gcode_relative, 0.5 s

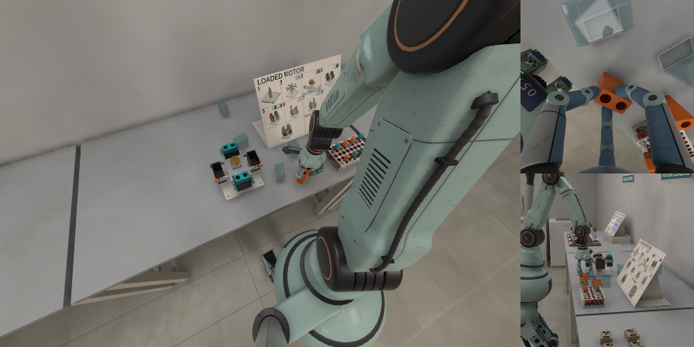R 270 -122 74, -1 0 -100, 39 -92 0, 28, tips 0 -21 146, 20 11 147, -20 11 147. Base. Camera 32 182 665, 45 -21 -87, -42 -91 0

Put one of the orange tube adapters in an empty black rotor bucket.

G91 G1 X11.1 Y14.0 Z52.2 A-0.2 B0.6 C10.6 S11.6
M100 (thumb) 0.0 5.8 -3.3
M100 (index) -7.1 -4.2 -5.3
M100 (middle) 8.0 -4.5 -5.5
